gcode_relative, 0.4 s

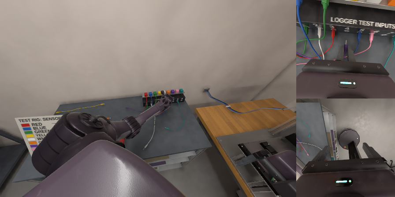R 325 -158 1238, 0 0 -100, -56 -83 0, 110. L 649 361 871, 28 33 -90, 78 -62 1, 10. Base. Head 42 45. Camera 116 54 1584, 52 47 -71, 67 -74 0

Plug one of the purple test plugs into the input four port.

T1 G91 G1 X0.0 Y0.2 Z0.0
T2 G91 G1 X14.9 Y18.0 Z-9.3 A-1.5 B2.3 C-0.4 S0.1
